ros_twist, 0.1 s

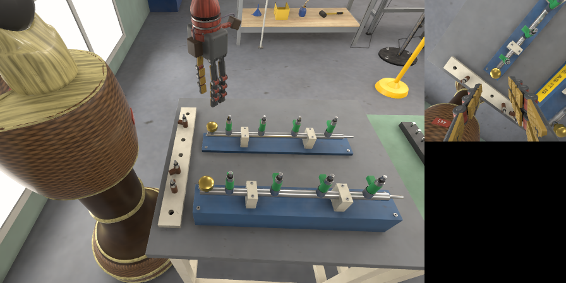R 437 -129 225, 1 0 -100, 36 -93 0, 54. Base. Camera 286 -631 631, 19 62 -76, 95 -32 -2

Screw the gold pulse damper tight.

twist: {linear: {x: 0.005, y: -0.003, z: -0.002}, angular: {x: 0.00, y: 0.00, z: 0.00}}
gripper: {position: 0.065}
cmd_vel: {linear: {x: 0.000, y: 0.000}, angular: {z: 0.00}}
